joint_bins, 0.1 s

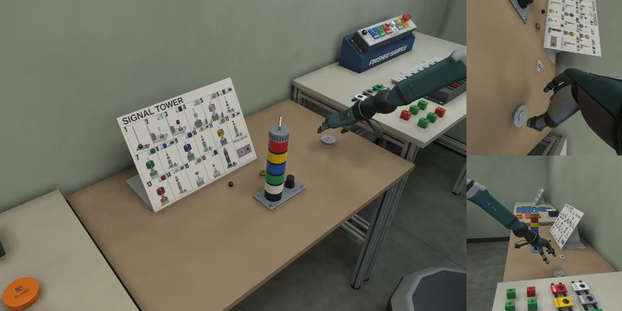R joints 25 27 109 -5 -49, 613 -271 82, 12 -55 -82, 98 21 1, 46, tips 15 5 124, 15 89 126, 6 44 74. Torso joints 480. Base. Camera 750 901 827, 15 -78 -61, -98 -19 1

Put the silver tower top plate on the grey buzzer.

130 130 127 127 128 122 128 128 128 128 128 128 128 128 128 128 128 128 128
